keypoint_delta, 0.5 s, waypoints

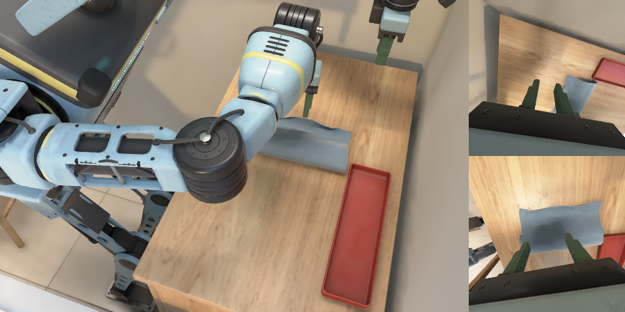R 107 674 645, 1 100 1, 98 -1 -21, 69. L 306 599 731, 0 100 0, -28 0 -96, 30. Base. Camera 771, -1 79 61, 100 1 0

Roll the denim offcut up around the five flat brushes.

R506499488490499464506501532 L500500500499500496501500504
